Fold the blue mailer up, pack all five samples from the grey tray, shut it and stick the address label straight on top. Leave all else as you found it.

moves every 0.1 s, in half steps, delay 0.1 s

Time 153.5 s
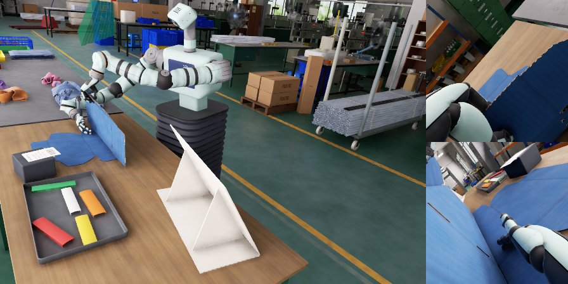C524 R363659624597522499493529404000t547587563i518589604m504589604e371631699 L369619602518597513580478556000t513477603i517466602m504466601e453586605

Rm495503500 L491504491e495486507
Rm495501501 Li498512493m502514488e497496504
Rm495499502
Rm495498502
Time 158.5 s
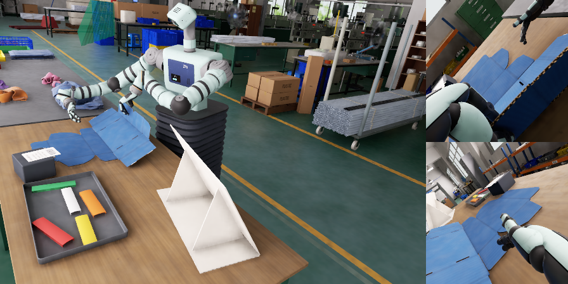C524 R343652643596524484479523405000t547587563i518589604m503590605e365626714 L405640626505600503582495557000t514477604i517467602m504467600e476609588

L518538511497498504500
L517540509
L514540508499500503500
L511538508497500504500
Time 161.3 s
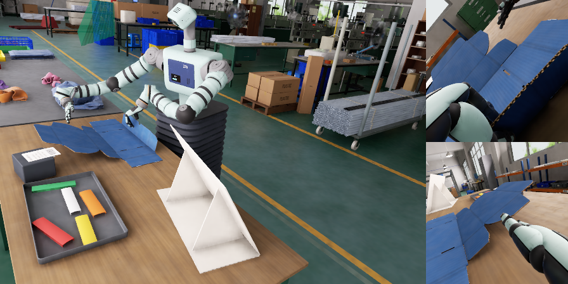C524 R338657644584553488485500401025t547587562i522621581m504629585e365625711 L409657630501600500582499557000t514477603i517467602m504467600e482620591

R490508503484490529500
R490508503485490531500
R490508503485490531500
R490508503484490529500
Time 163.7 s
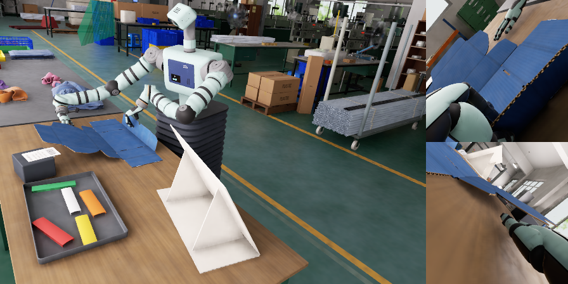C524 R324675628515593466537463415025t547587563i522621581m504629585e368627697 L409657630501600500582499557000t513477603i517467602m504467600e482620591

R518496467
R516496468
R515494469
R518486471498498501500
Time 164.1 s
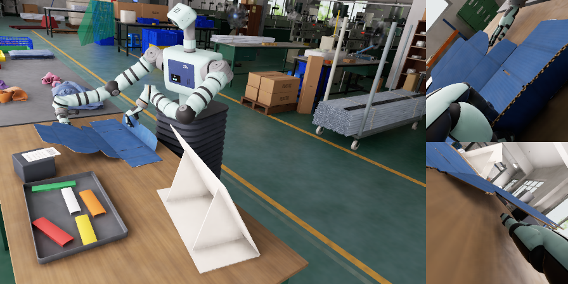C524 R327675621515593466537463415025t547587563i522621581m504629585e369626692 L409657630501600500582499557000t513477603i517467602m504467600e482620591

R522478474497496499500
R521474481497494499500
R521470488497490499500
R522470490496490497500
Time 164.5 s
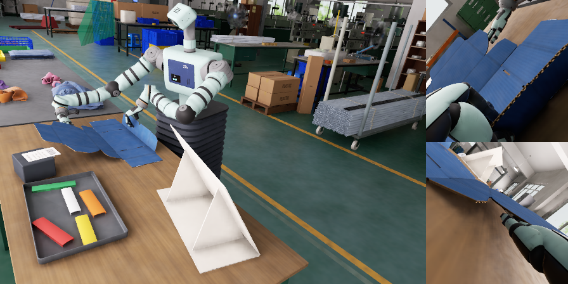C524 R331671615517592465540461417025t547587563i522621581m504629585e370626690 L409657630501600500582499557000t513477603i517467602m504467600e482620591

R524470489496490497500
R525470488496490497500
R524472489496492497500
R518476492497494499500
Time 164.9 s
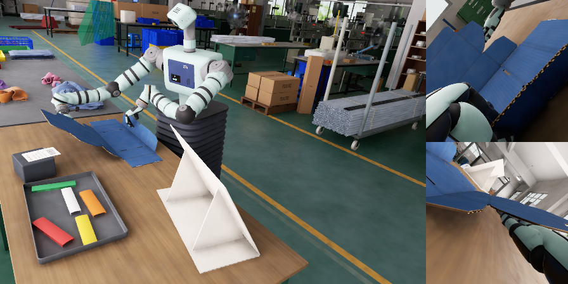C524 R336665613521591464545459421025t547587563i522621581m504629585e371626689 L409657630501600500582499557000t513477603i517467602m504467600e482620591

R516482496497494499500
R511490499
hold
hold
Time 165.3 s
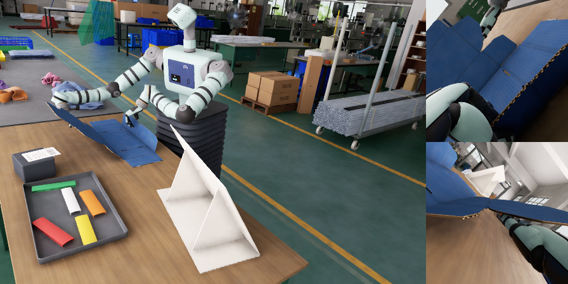C524 R338663611523590464548457423025t547587563i522621581m504629585e371627689 L409657630501600500582499557000t513477603i517467602m504467600e482620591

Lt499480494i500505498m501510492
L503496501t500493498i500502499m500504497
Lt500501500i500499500m500499500
Lt500501500
Lt500501500i500497501m500497501
Lt500501499i500494502m500497500
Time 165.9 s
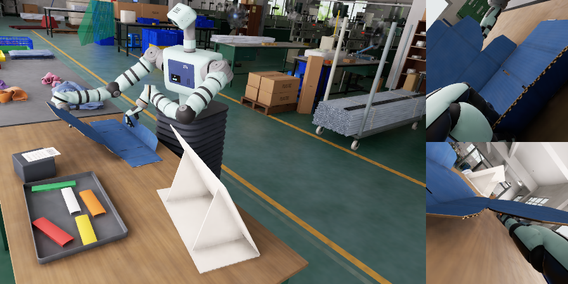C524 R338663611523590464547457423025t546587563i522621581m504629585e371627689 L409657630501600500582499557000t513480604i516467602m504467599e482620591

Rt500501499 Lt500503500i500489502m500491502
Lt500507500i500472503m500486503
Rt501500499 L502496499i501478502m499484504
L503488501t499505501m499485504
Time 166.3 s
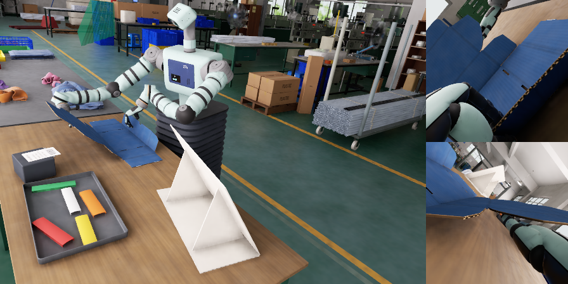C524 R338663611523590464547457423024t546588562i522621581m504629585e371627689 L409657630501600500582499557013t513483604i516458604m504459601e482620591

L504476503m499490502
L504462503m500494501
Rt501500500 L506450503t500499500
L506446499499502503500t500498500
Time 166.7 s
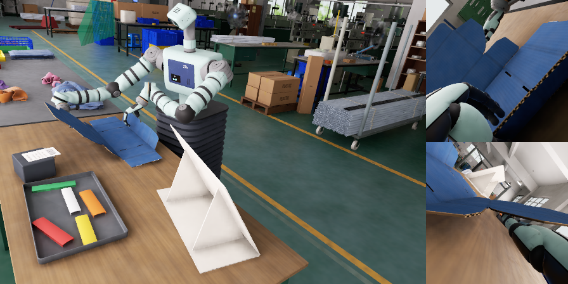C524 R338663611523590464547457423024t546588562i522621581m504629585e371627689 L410652630501600500582499557033t512489605i517442605m503444605e481618591

L505448493497504504500t500497500
L498466480497512504500t500497500
Rt501499500 L490490466497520506500t500497500
Rt502499500 L488502463496520509500
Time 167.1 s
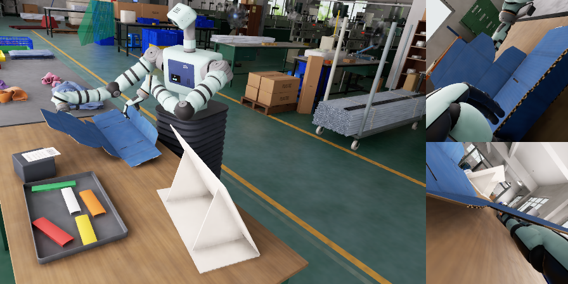C524 R338663612523590464547457423024t546588562i522621581m504629585e371627689 L410643628499600499585502553032t512487605i517442605m504443605e481614588

Rt502499500 L491504471497516506500t501497500
L496502484497510504500
Rt501500500 L500500496
hold
